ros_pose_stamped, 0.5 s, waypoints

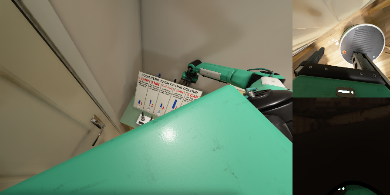R 486 -567 882, 0 0 -100, -74 -67 0, 31. L 130 289 706, 0 0 -100, 0 -100 0, 110. Base. Head -26 60. Camera 112 -31 1675, 45 -22 -87, -43 -90 0
right_pose: {position: {x: 0.4857, y: -0.5675, z: 0.8824}, orientation: {x: -0.914, y: 0.406, z: 0.001, w: 0.001}}
right_gripper: {position: 0.0314}
left_pose: {position: {x: 0.1304, y: 0.2886, z: 0.7062}, orientation: {x: -1.000, y: 0.000, z: -0.001, w: 0.000}}
left_gripper: {position: 0.1100}
base: {forward: 0.0000, left: 0.0000, turn_left: 0.000}
head: {pan: -0.450, tilt: 1.050}

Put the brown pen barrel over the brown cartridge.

right_pose: {position: {x: 0.4849, y: -0.5684, z: 0.8661}, orientation: {x: -0.914, y: 0.406, z: 0.000, w: 0.001}}
left_pose: {position: {x: 0.1303, y: 0.2887, z: 0.7061}, orientation: {x: -1.000, y: 0.000, z: -0.001, w: 0.000}}
base: {forward: -0.0001, left: 0.0000, turn_left: 0.000}
